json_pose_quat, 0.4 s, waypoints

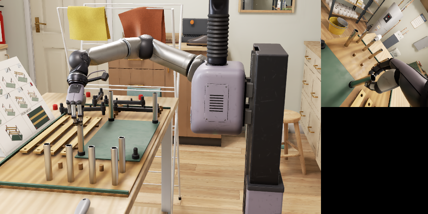R 475 82 133, -2 0 -100, -8 100 0, 17, tips 12 23 105, 20 53 106, 6 54 106, -8 36 46. Base. Camera 15 1358 556, 15 -95 -27, -99 -16 0
{"arm": {"position": [0.475, 0.082, 0.133], "rotation": [0.009, 0.042, -0.999, -0.001], "gripper": 0.017, "thumb": [0.012, 0.023, 0.105], "index": [0.020, 0.053, 0.106], "middle": [0.006, 0.054, 0.106], "ring": [-0.008, 0.036, 0.046]}, "base": [0.000, 0.000, 0.000]}

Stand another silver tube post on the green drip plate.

{"arm": {"position": [0.421, 0.115, 0.165], "rotation": [0.006, 0.086, -0.996, 0.001], "gripper": 0.029, "thumb": [0.012, 0.018, 0.105], "index": [0.020, 0.061, 0.106], "middle": [0.006, 0.060, 0.106], "ring": [-0.008, 0.034, 0.054]}}
